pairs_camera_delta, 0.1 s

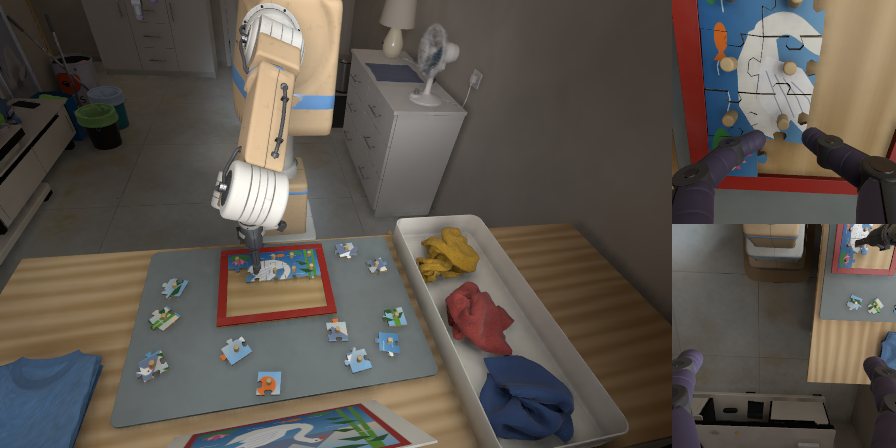R -407 -473 731, -10 73 68, 19 68 -71, 126, tips 0 -74 146, 0 74 147. L -222 107 934, -9 75 66, 32 65 -69, 28, tips 0 23 146, 0 -22 147. Base. Camera 805, 10 -73 -68

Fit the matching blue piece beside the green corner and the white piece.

R: rotation rx=-0.1 ry=+0.0 rz=+0.0 | L: position x=+2 y=+1 z=+0 rotation rx=+0.0 ry=+0.2 rz=+0.1 thumb thumb_x=+0 thumb_y=+1 thumb_z=+0 index index_x=+0 index_y=+0 index_z=+0 | base forward=+0 left=+0 turn_left=+0.0
